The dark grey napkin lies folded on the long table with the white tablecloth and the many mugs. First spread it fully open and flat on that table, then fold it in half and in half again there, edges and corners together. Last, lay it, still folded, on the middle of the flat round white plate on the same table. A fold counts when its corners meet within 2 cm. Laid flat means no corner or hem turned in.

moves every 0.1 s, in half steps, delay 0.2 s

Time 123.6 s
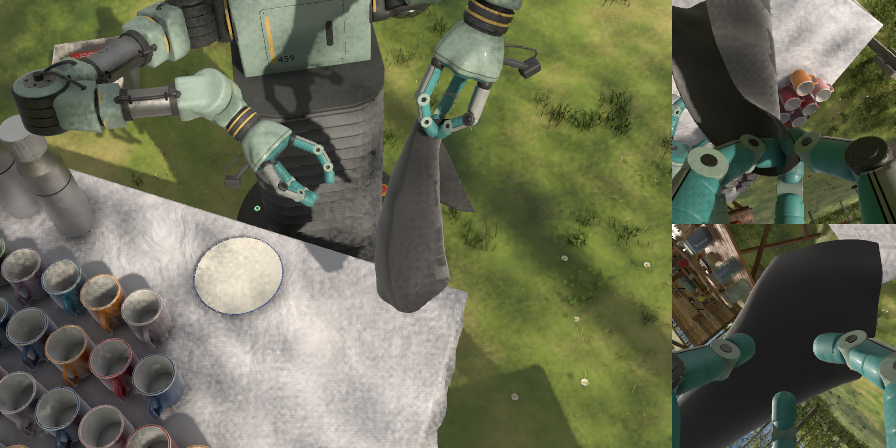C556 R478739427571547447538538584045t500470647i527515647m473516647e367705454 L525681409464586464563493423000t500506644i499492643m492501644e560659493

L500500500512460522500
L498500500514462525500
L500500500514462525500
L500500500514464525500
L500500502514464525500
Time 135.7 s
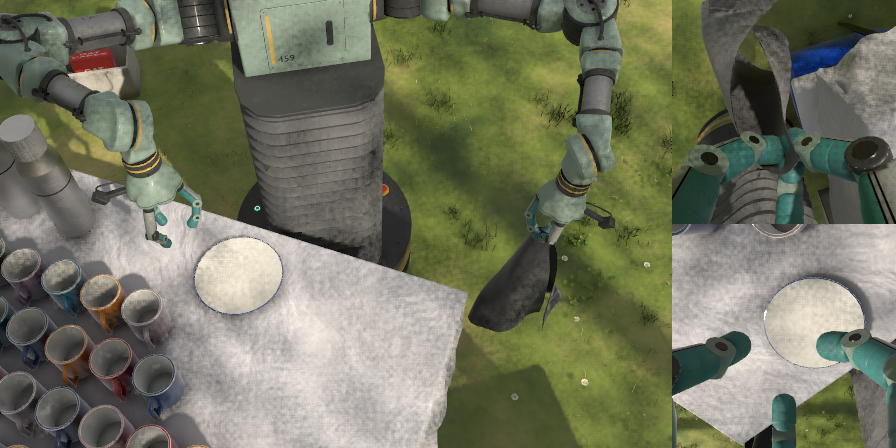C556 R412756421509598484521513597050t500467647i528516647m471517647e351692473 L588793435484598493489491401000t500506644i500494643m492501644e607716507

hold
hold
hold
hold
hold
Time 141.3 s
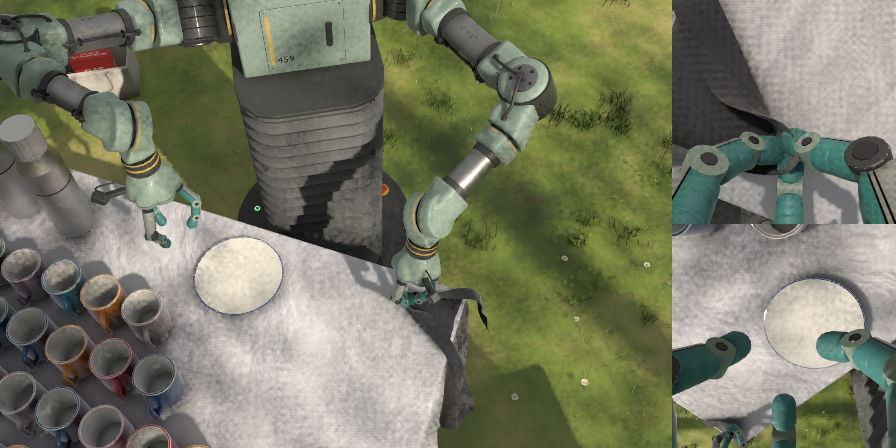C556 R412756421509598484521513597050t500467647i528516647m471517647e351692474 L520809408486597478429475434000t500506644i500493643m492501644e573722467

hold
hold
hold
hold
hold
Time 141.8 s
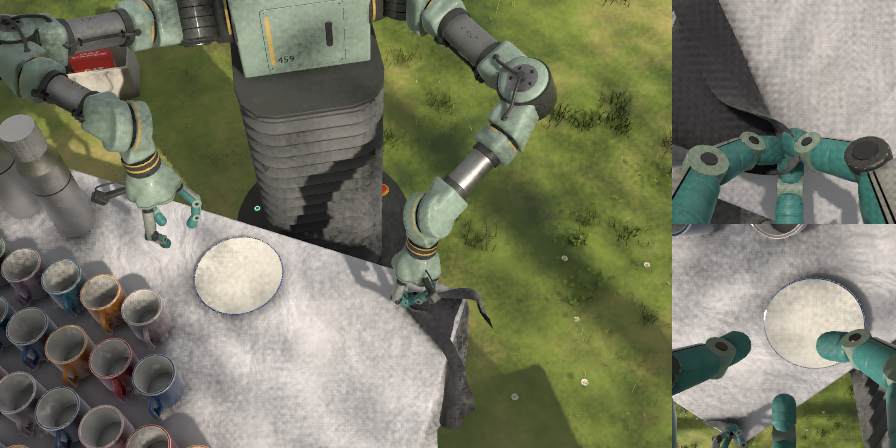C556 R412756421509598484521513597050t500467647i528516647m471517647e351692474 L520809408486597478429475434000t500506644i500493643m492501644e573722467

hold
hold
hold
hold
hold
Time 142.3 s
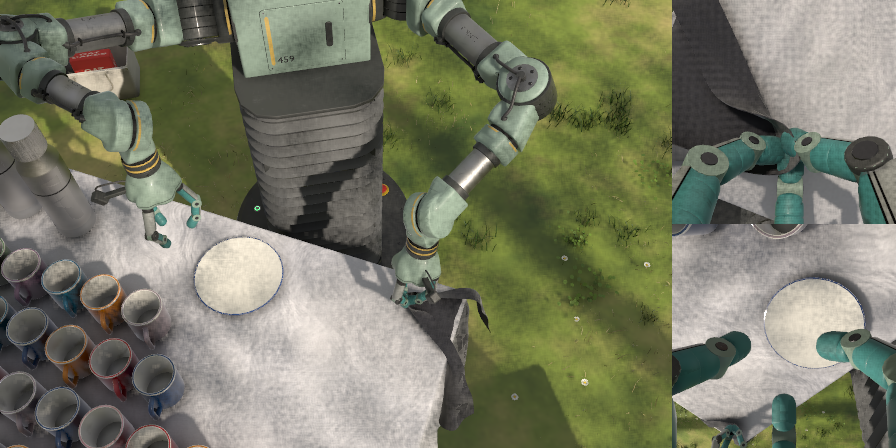C556 R412756421509598484521513597050t500467647i528516647m471517647e351692474 L520809408486597478429475434000t500506644i500493643m492501644e573722467

hold
hold
hold
hold
hold
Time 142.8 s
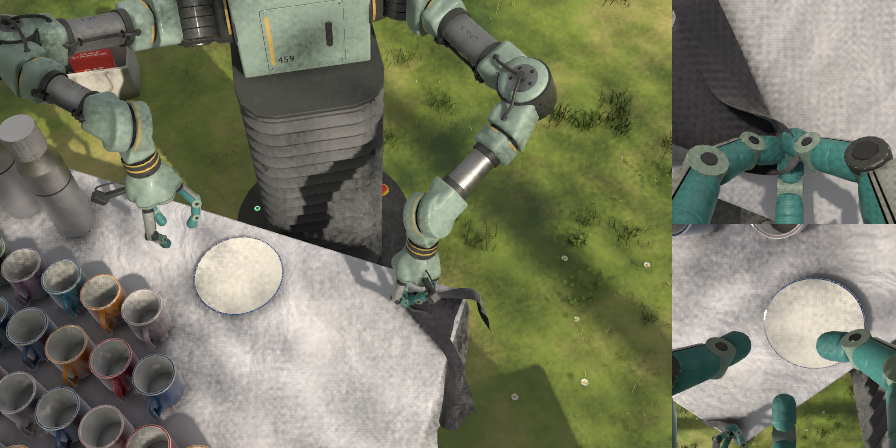C556 R412756421509598484521513597050t500467647i528516647m471517647e351692474 L520809408486597478429475434000t500506644i500493643m492501644e573722467

hold
hold
hold
hold
L484498520500500498500
L466500535502500498500
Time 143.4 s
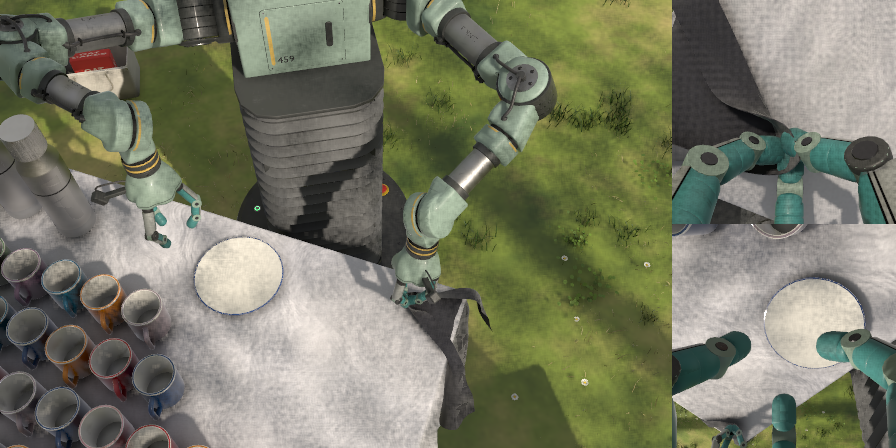C556 R412756421509598484521513597050t500467647i528516647m471517647e351692474 L520809408486597478429475434000t500506644i500493643m492501644e573722467

L449502548503500496500
L445502551505500497500
L442502553505500497500
L443502551507500497500
L441502547
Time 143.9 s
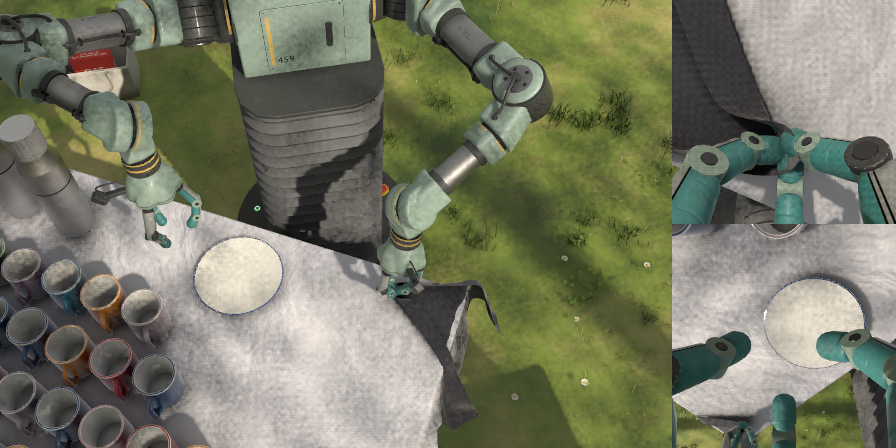C556 R412756421509598484521513597050t500467647i528516647m471517647e351692474 L512810415488597480429477434000t500506644i500493643m492501644e570721466

L438500540504500499500
L437498538504500499500
L435498536
L435496534504500499500
L438496532
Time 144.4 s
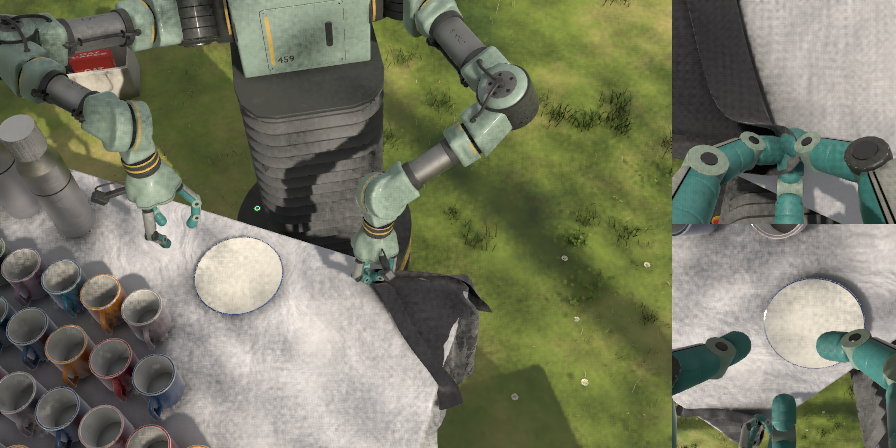C556 R412756421509598484521513597050t500467647i528516647m471517647e351692474 L500811424490598483428481433000t500506644i500493643m492501644e563721462

L456496523502502498500
hold
hold
hold
L502498502
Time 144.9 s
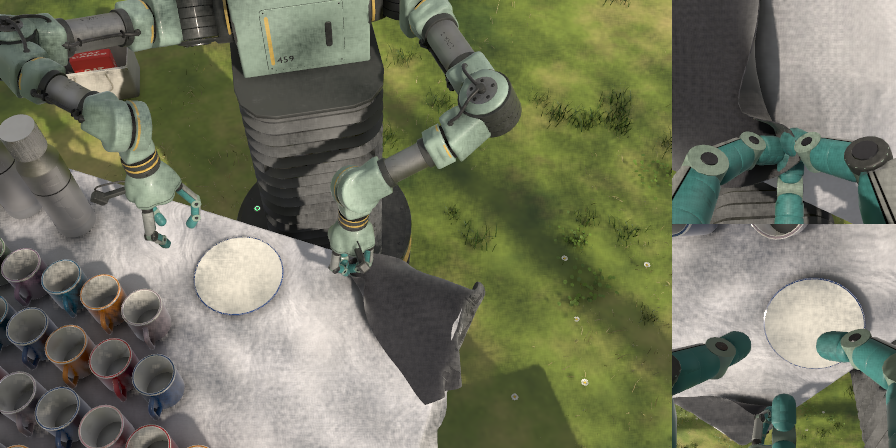C556 R412756421509598484521513597050t500467647i528516647m471517647e351692473 L490810428491598485428483433000t500506644i500493643m492501644e555721459

hold
hold
hold
hold
hold
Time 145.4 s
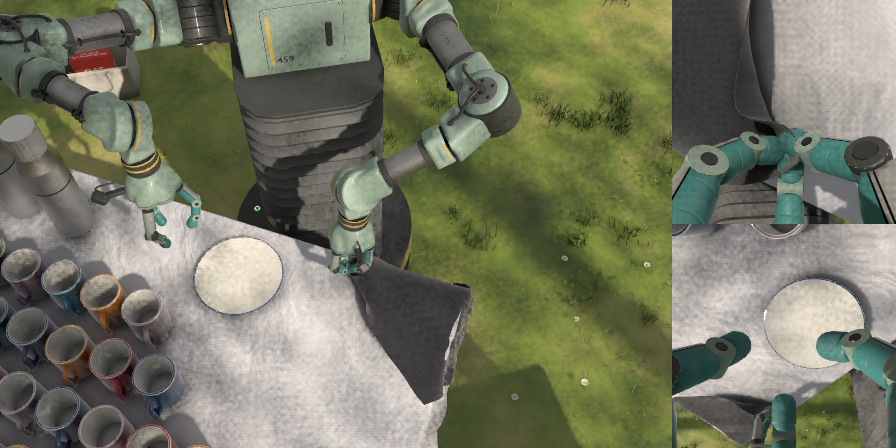C556 R412756421509598484521513597050t500467647i528516647m471517647e351692473 L490811428490598485428483433000t500506644i500493643m492501644e555721458

hold
hold
hold
hold
hold
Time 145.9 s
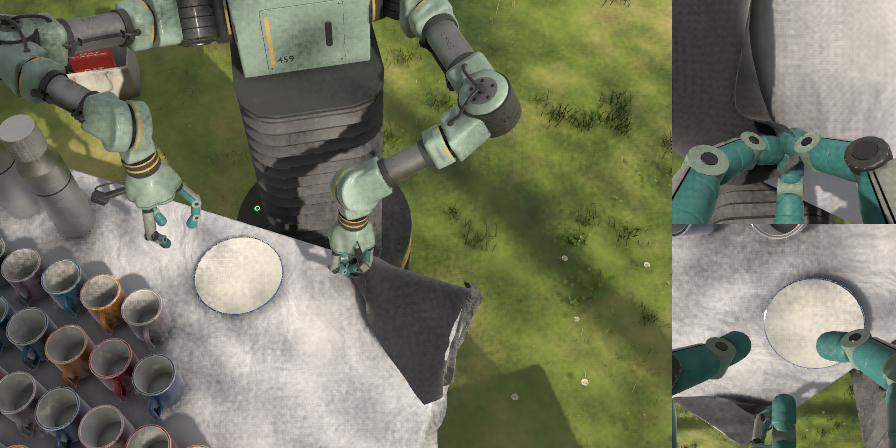C556 R412756421509598484521513597050t500467647i528516647m471517647e351692473 L490811428490598485428483433000t500506644i500493643m492501644e555721458

hold
hold
hold
hold
hold
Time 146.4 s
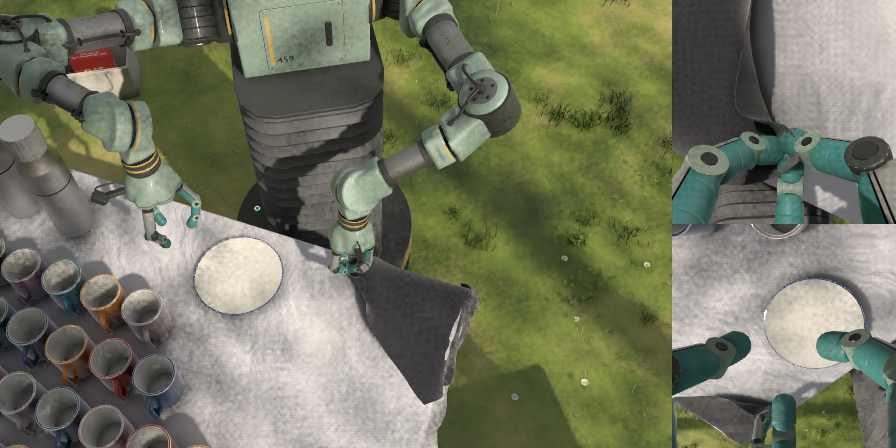C556 R412756421509598484521513597050t500467647i528516647m471517647e351692473 L490811428490598485428483433000t500506644i500493643m492501644e555721458

hold
hold
hold
hold
hold
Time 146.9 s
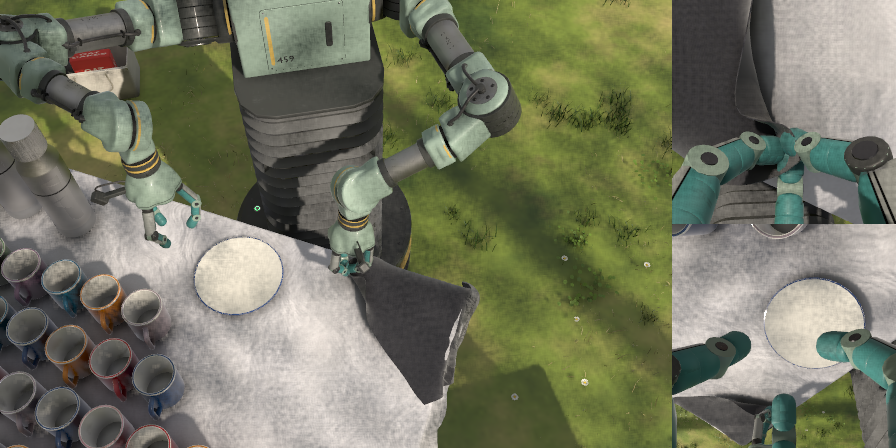C556 R412756421509598484521513597050t500467647i528516647m471517647e351692473 L490811428490598485428483433000t500506644i500493643m492501644e555721458

hold
hold
hold
hold
hold
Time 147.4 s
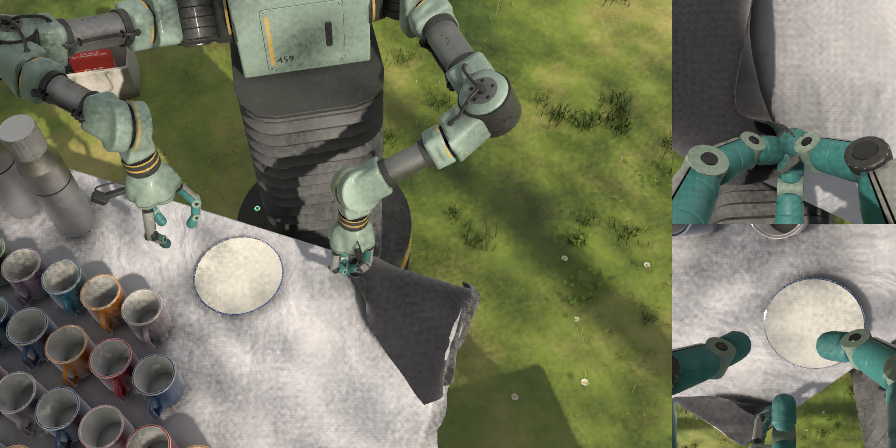C556 R412756421509598484521513597050t500467647i528516647m471517647e351692473 L490811428490598485428483433000t500506644i500493643m492501644e555721458

hold
hold
hold
hold
hold
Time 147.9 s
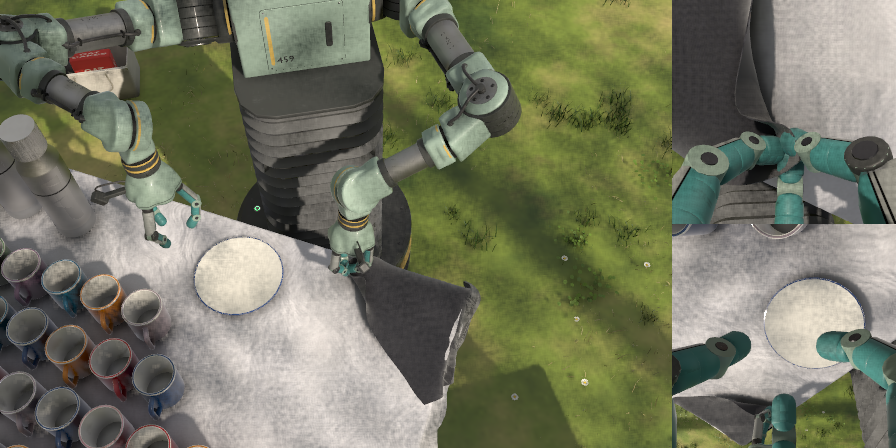C556 R412756421509598484521513597050t500467647i528516647m471517647e351692473 L490811428490598485428483433000t500506644i500493643m492501644e555721458

hold
hold
hold
hold
hold
hold
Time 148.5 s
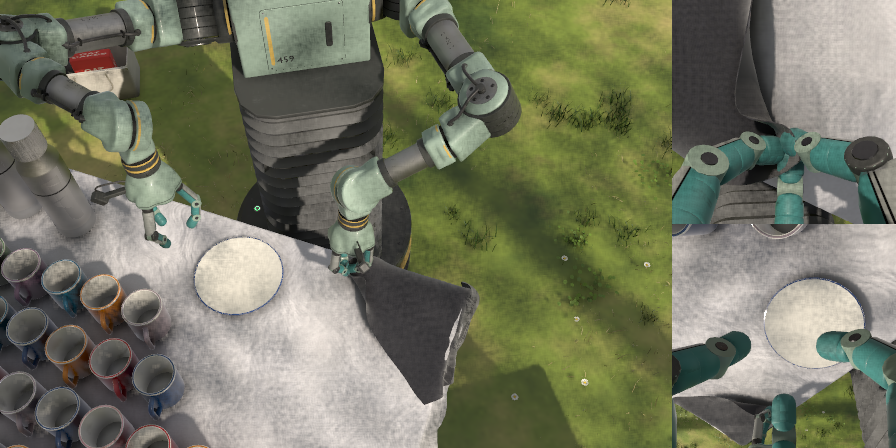C556 R412756421509598484521513597050t500467647i528516647m471517647e351692473 L490811428490598485428483433000t500506644i500493643m492501644e555721458

hold
hold
hold
L485498491498494500500
L471498481498488502500
L456500472497484504500e452512484
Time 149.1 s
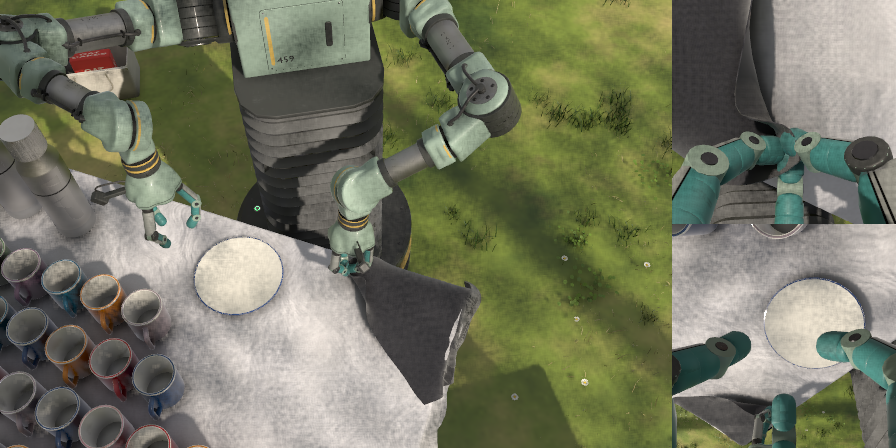C556 R412756421509598484521513597050t500467647i528516647m471517647e351692473 L490811428490598485428483433000t500506644i500493643m492501644e555721458

L452500470497484504500e456510486
L452500470497484506500e452514486
L452500470495484505500
L452498470495482505500
L453498468495484505500
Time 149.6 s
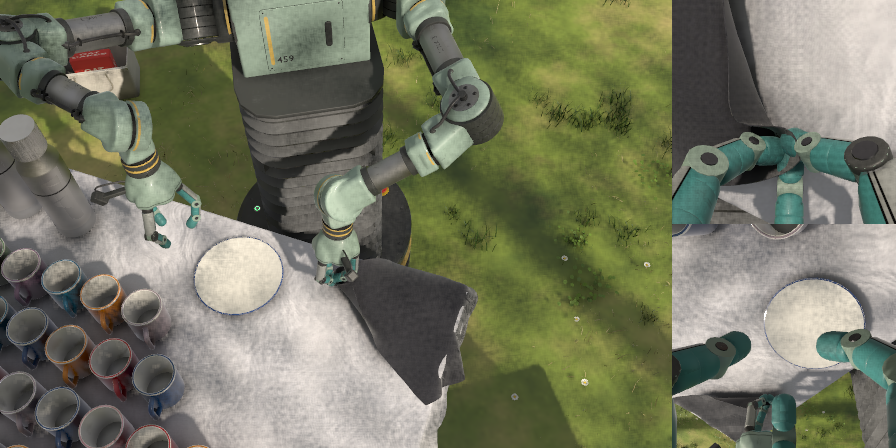C556 R412756421509598484521513597050t500467647i528516647m471517647e351692473 L482811422490598483436481426000t500506644i500493643m492501644e548722456

L453498464493482505500
L454500460493482507500
L454500458490482509500
L454498458488482510500
L457498456488482510500
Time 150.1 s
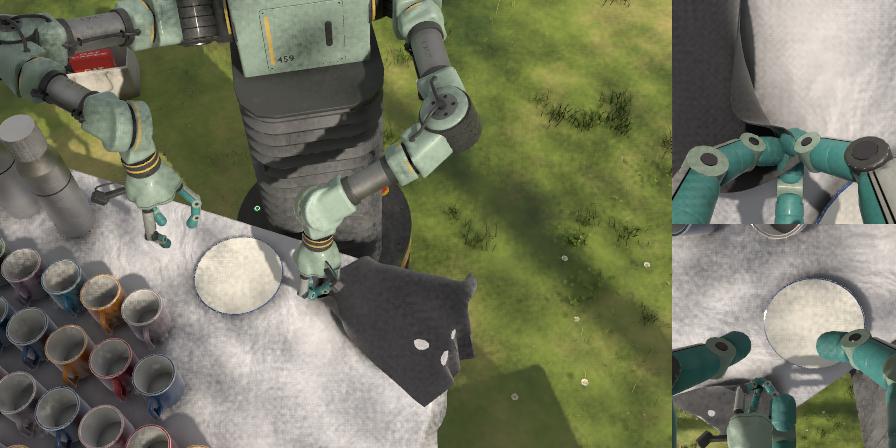C556 R412756421509598484521513597050t500467647i528516647m471517647e351692473 L472811414489597478446475419000t500506644i499493643m492501644e538726454

L454498458488482512500
L455498456488482510500
L456498458488484510500
L471498471491488507500
L484498485
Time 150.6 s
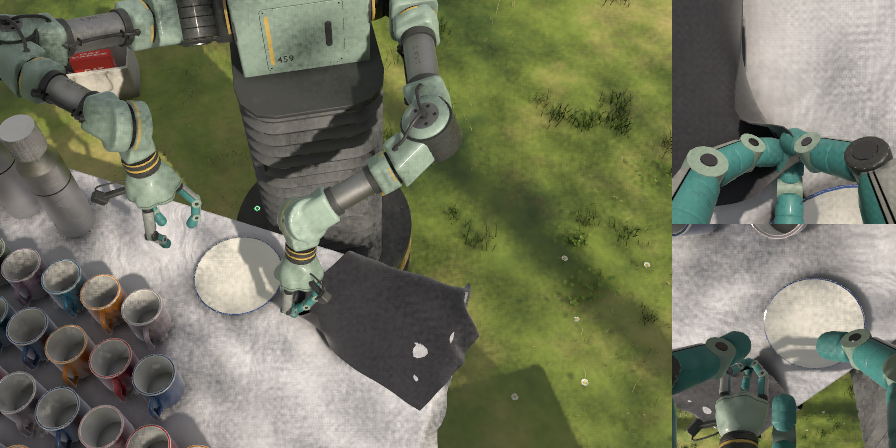C556 R412756421509598484521513597050t500467647i528516647m471517647e351692473 L462812405486594469459466416000t500506644i499492643m492501644e530730453

hold
hold
hold
L502498502500500502500
hold
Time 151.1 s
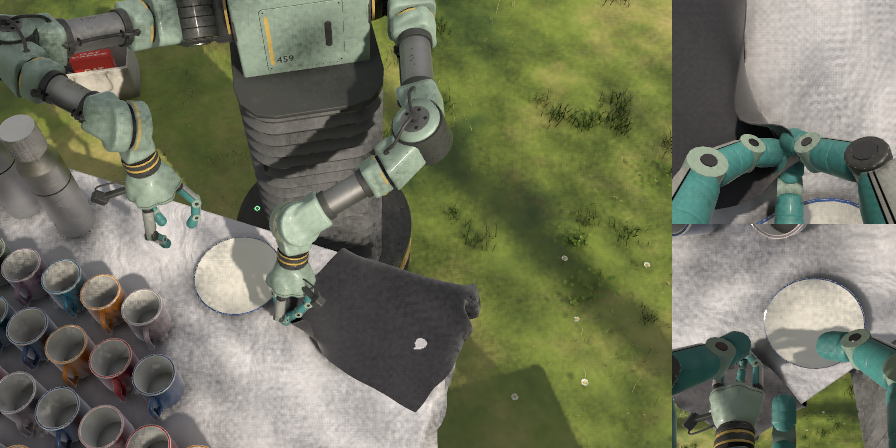C556 R412756421509598484521513597050t500467647i528516647m471517647e351692473 L459812401485593465463462415000t500506644i499492643m492501644e526732453

hold
hold
hold
hold
hold
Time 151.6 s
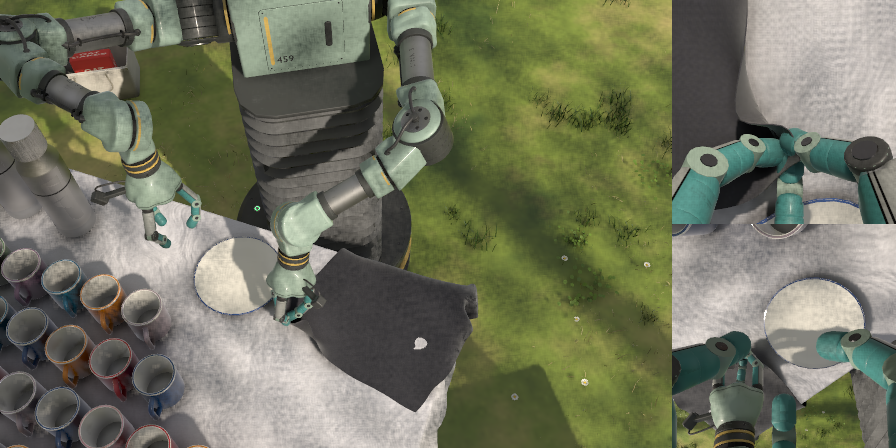C556 R412756421509598484521513597050t500467647i528516647m471517647e351692473 L459812401485593465463462415000t500506644i499492643m492501644e527732453

hold
hold
hold
hold
hold
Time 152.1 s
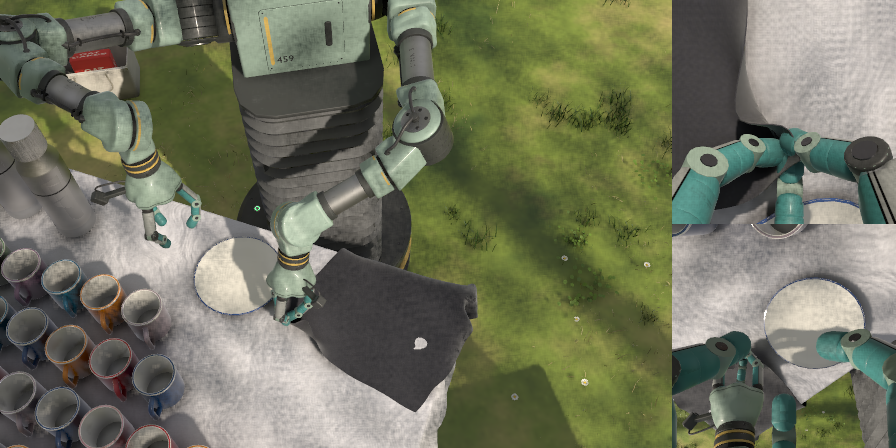C556 R412756421509598484521513597050t500467647i528516647m471517647e351692473 L459812401485593465463462415000t500506644i499492643m492501644e527732453

hold
hold
hold
hold
hold
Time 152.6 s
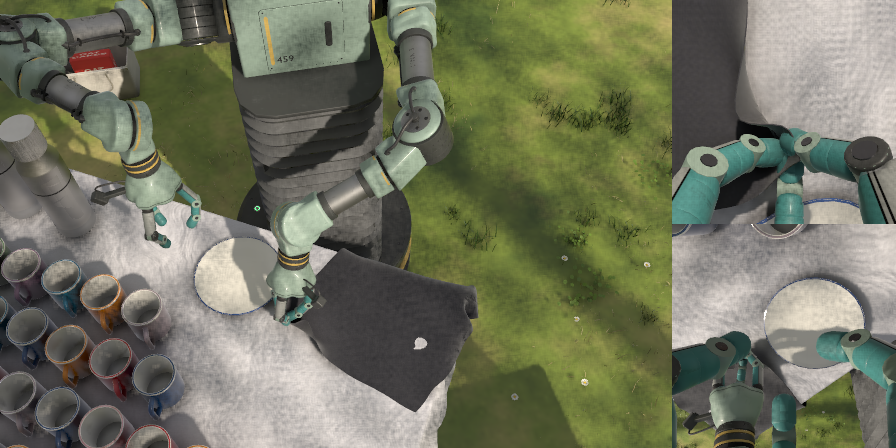C556 R412756421509598484521513597050t500467647i528516647m471517647e351692473 L459812401485593465463462415000t500506644i499492643m492501644e527732453

hold
hold
hold
hold
hold
hold
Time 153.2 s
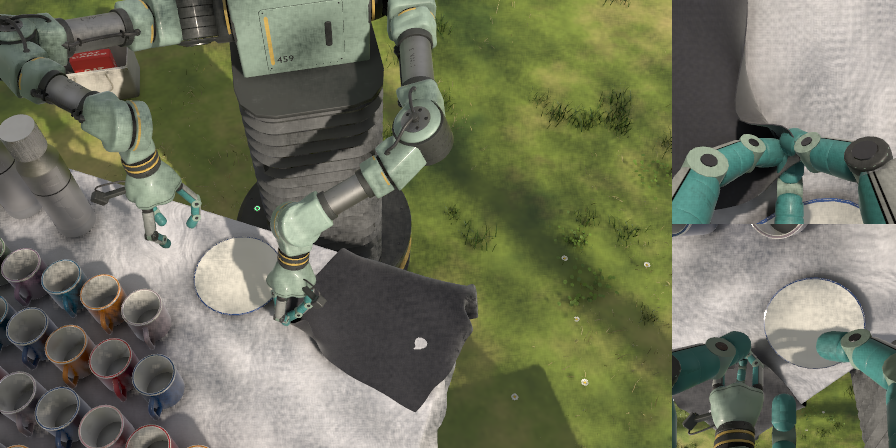C556 R412756421509598484521513597050t500467647i528516647m471517647e351692473 L459812401485593465463462415000t500506644i499492643m492501644e527732453

hold
L490498490497496504500
L480498476495494507500
L469500466492490509500
L468500462492490509500
L468500462492488511500
L468500460492488511500
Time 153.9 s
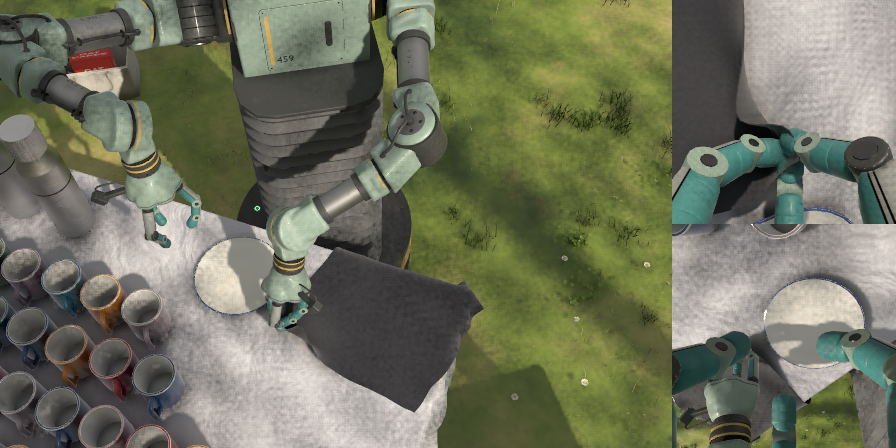C556 R412756421509598484521513597050t500467647i528516647m471517647e351692473 L456812397483591463467459415000t500506644i499492643m492501644e524734453

L468500462492488511500
L468500462490490510500
L466500462490490510500
L470500464490490510500
L478498474
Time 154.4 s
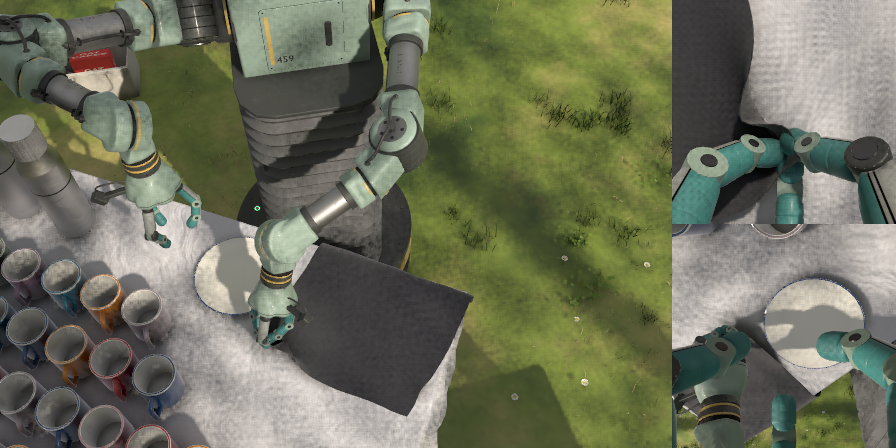C556 R412756421509598484521513597050t500467647i528516647m471517647e351692473 L449813389480588457477453415000t500506644i498492643m492501644e516738454

L490498488
L496498497498498502500
hold
L502496502
hold
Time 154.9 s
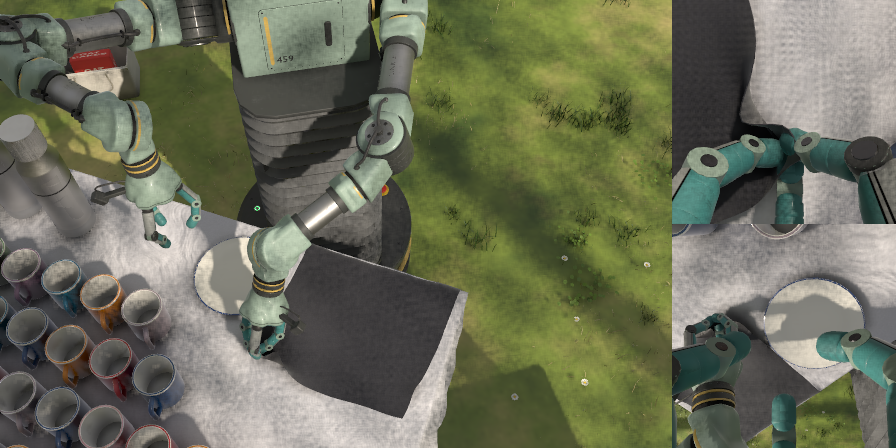C556 R412756421509598484521513597050t500467647i528516647m471517647e351691473 L445813384479586453482449416000t500506644i498492643m492501644e510741455

hold
hold
hold
L501494504
hold
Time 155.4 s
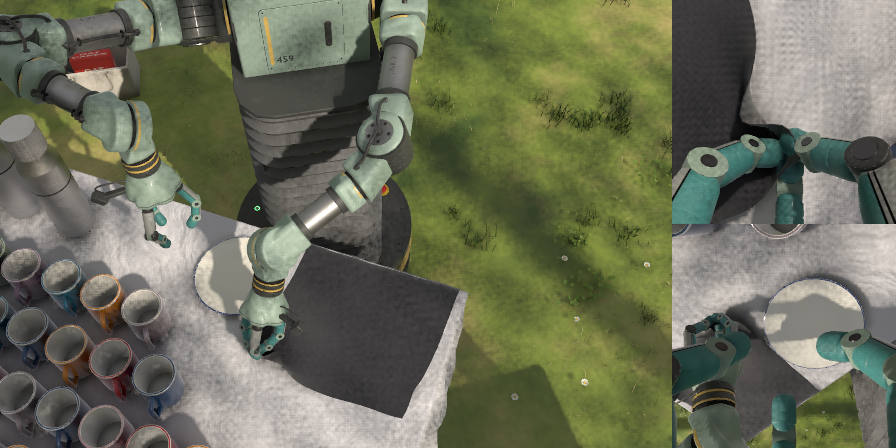C556 R412756421509598484521513597050t500467647i528516647m471517647e351691473 L445813384479586453482449416000t500506644i498492643m492501644e510742455

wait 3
L502500502i478520476m530513475
L500504502t500487491i486515485m522508484
L500504502t500504499i504505498m503498497
L500502502t500516502i518496503m489490502
Lt500516503i522497504m486488503
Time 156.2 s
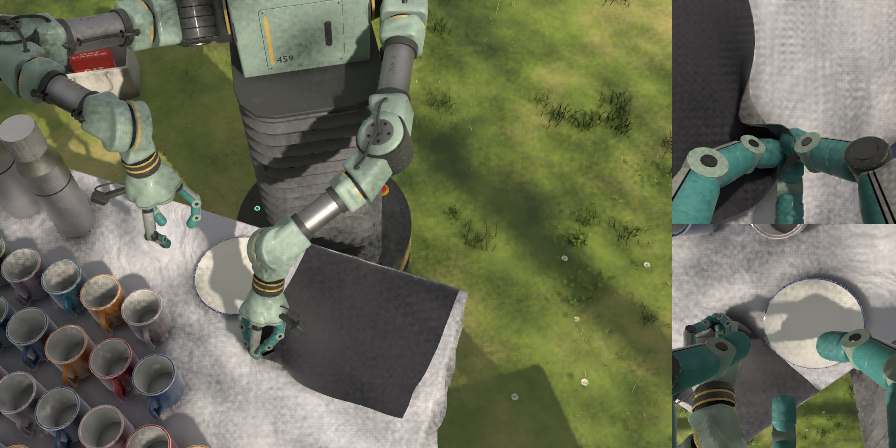C556 R412756421509598484521513597050t500467647i528516647m471517647e351691473 L445813384479585453482449416000t500506644i498492643m492501644e510742455

Lt500508503i517500504m491488504
L494494501t500507501i512497502m492492502
L486492500i505498500m496496500
L480490497i502498500m497499500
L478492496
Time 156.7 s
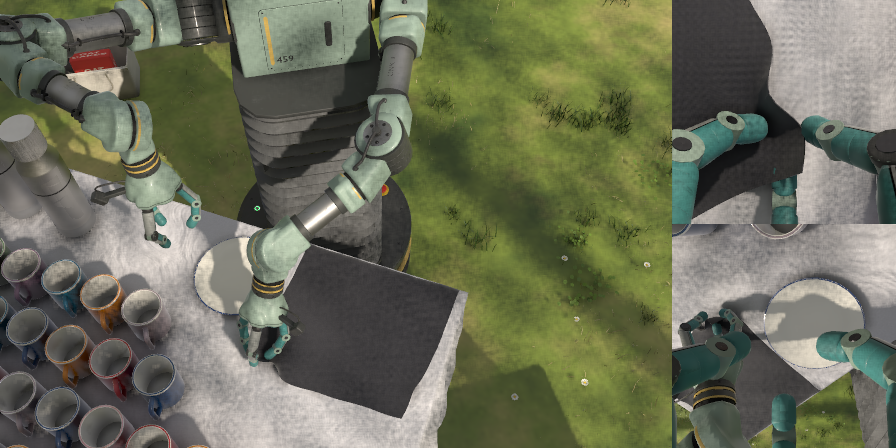C556 R412756421509598484521513597050t500467647i528516647m471517647e351691473 L445814384479585453482449416028t500522647i520490647m481489647e509742455

L478490496
L478488498t500504500i503497500m497498500
L482472499t500507500i506496500m494496500
L484454501t500507500
L487436502
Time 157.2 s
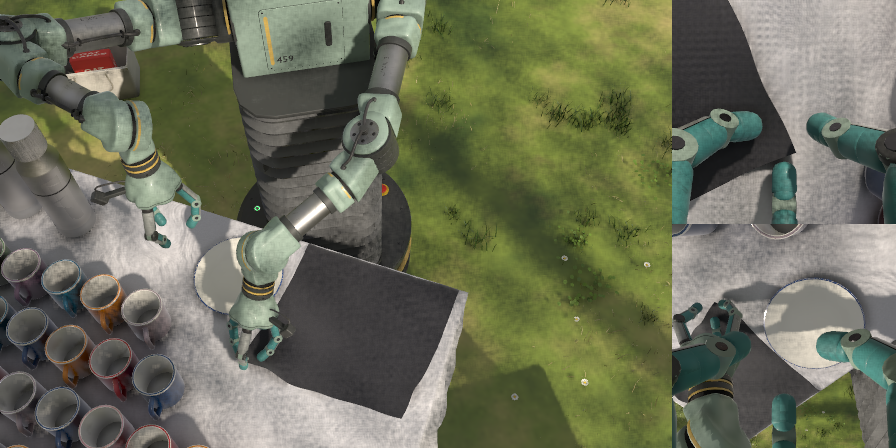C556 R412756421509598484521513597050t500467647i528516647m471517647e351691473 L440812382479585453482449416036t500526646i523487647m477487647e503742457

L495432503500500500500t500503500i503498500m497498500
L534440504502498498500t500510500i509495500m491495500
L579448501505494497500t500515500i513492500m487493500
L618456500505492493500
L632460500507490493500
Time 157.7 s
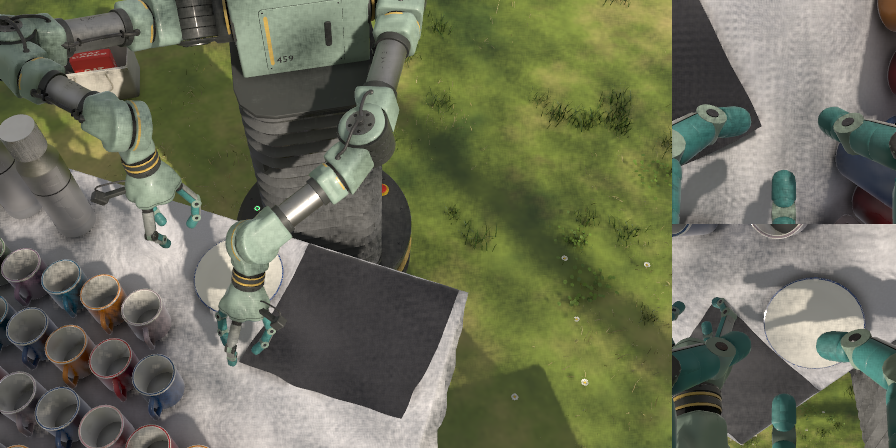C556 R412756421509598484521513597050t500467647i528516647m471517647e351691473 L438802382479586453482449416054t500536647i530483647m470482647e503736456

L632464498507490493500
L630470498507490493500
L627484493505492493500m499499500
L626498489505492493500
L622512484505492495500
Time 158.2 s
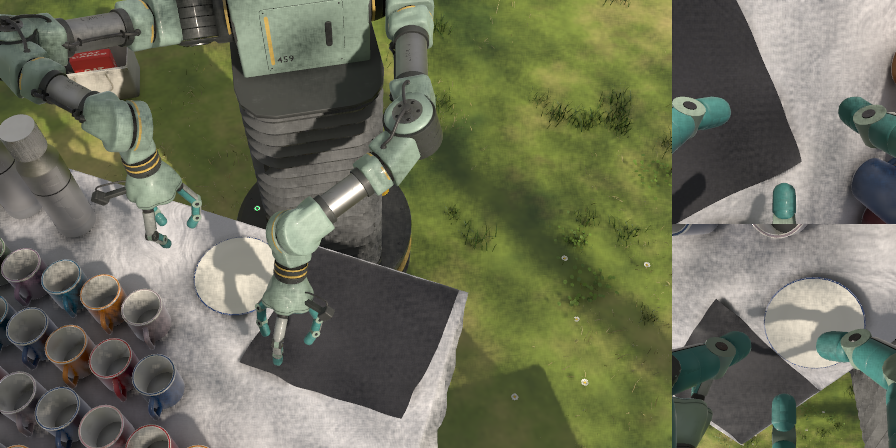C556 R412756421509598484521513597050t500467647i528516647m471517647e351692473 L463795381486588455486453413079t500548647i541476647m459477647e524727453

L621520482505492495500
L621524482505494495500
L621526480503494494500
L621526480503494496500
L615524481503492496500
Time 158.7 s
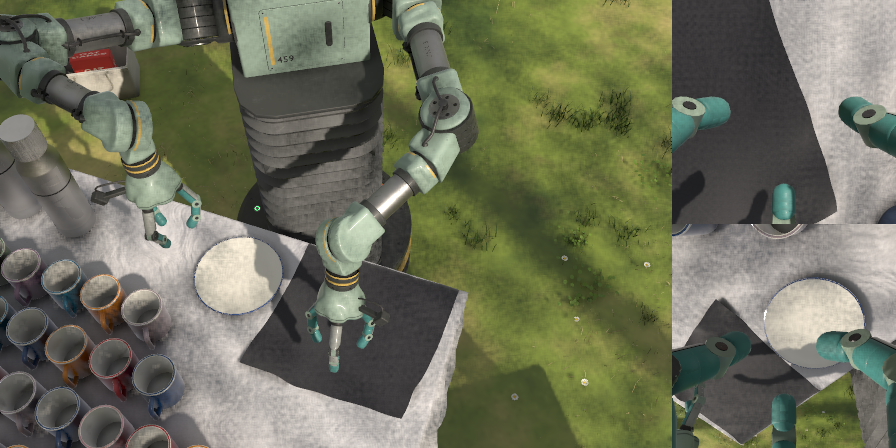C556 R412756421509598484521513597050t500467647i528516647m471517647e351692473 L487797378492590458489457410079t500548647i541476647m459476647e539727454

L583516488
hold
L516502503
hold
hold
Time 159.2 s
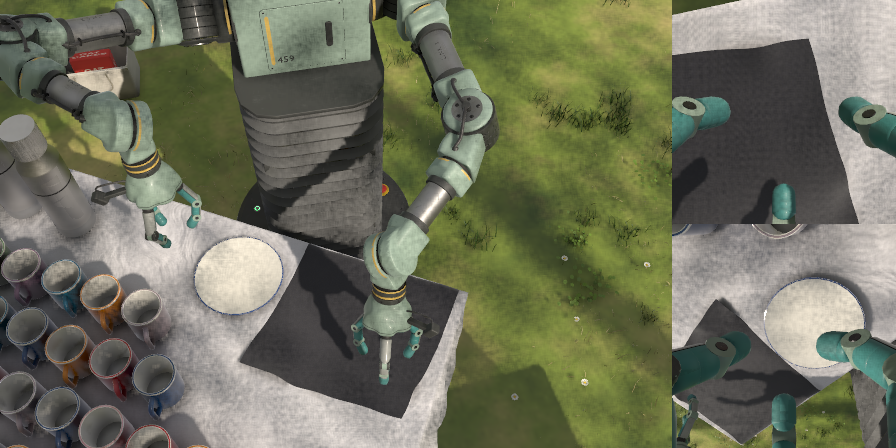C556 R412756421509598484521513597050t500467647i528516647m471517647e351692473 L507802374495591459491459409079t500548647i541476647m459476647e548730456

hold
hold
R529522485500504502500t500496500i504502500m497502500 L501498504498500500500
R554546469501508504500t500488500i511506500m489506500 L503498509496500501500
R577568454501510506500t500486500i513507500m487507500 L502498511494500501500
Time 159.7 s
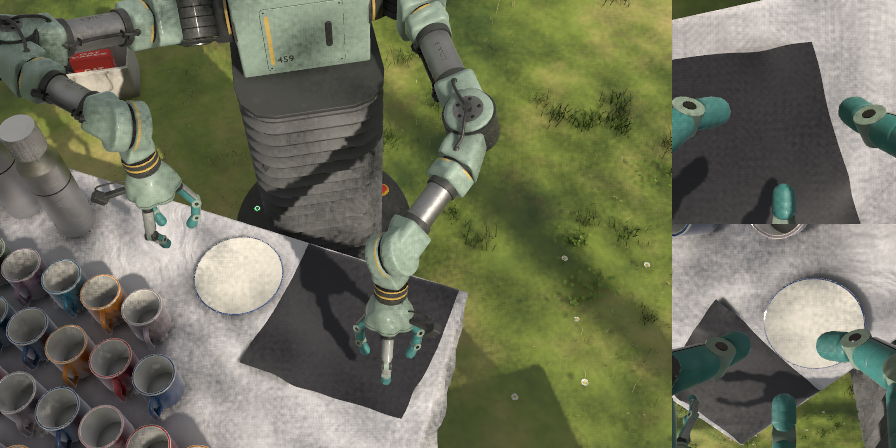C556 R412756421509598484521513597050t500467647i528516647m471517647e351692473 L508802375496591459491459409079t500548647i541476647m459476647e548730456

R586574448499510508500 L506500511493500503500
R588574448499510508500i505503500m495503500e600518414 L504498511493500503500
R586574450499510508500e603524418 L504498513491500503500
R586574450499512506500e607532423 L502498513
R586576450497512506500 L504498513492502501500
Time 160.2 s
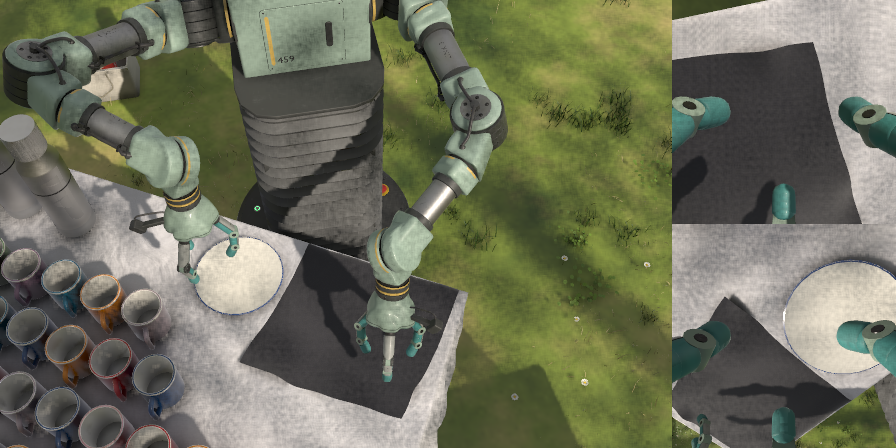C556 R427769411503599485527514595079t500452647i541523647m459524647e365693459 L509802376495589456492455411079t500548647i541476647m459476647e551730457

R586576448497510506500 L504498511494500501500
R586576450499510506500 L506500511491500503500
R584574449499510506500 L502500511493500503500
R583576453499510506500 L502504511493500503500
R578582459 L503508509
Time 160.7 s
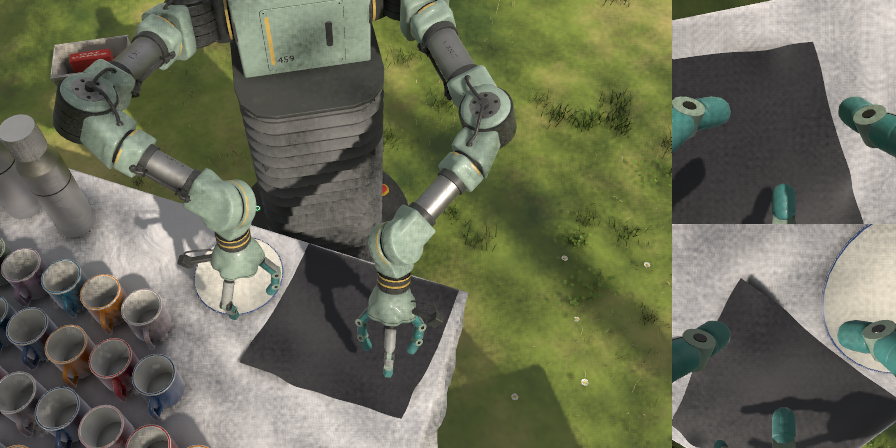C556 R444785400497599485533516593079t500452647i541524647m459524647e387701445 L509802378494587451492451413079t500548647i541476647m459476647e555730459

R573588466 L503516507
R568592471498502502500 L501522504498500500500
R561592476 L499526504
R543578485 L497530504
R523560494 L499536504
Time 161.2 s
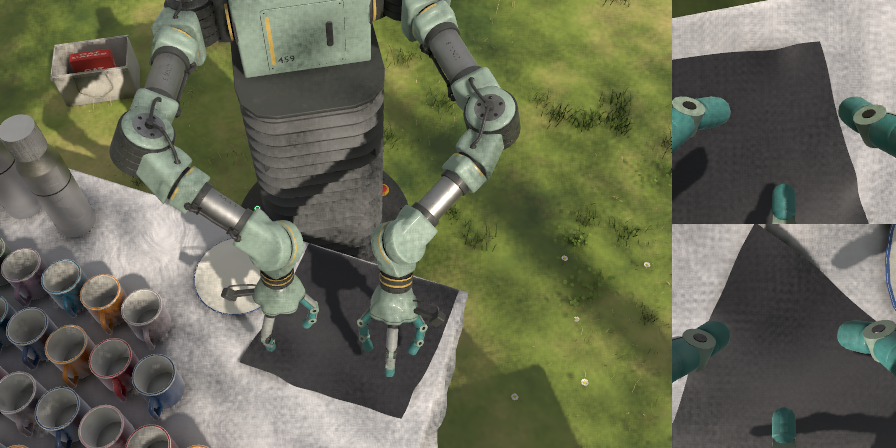C556 R459803392494599485536517592079t500452647i541524647m459524647e407714438 L510806378493586449493448415079t500548647i541476647m459476647e558732460

R508544499 L500538502
R500536502 L499536504
R499524504 L499526504
L500512502
hold
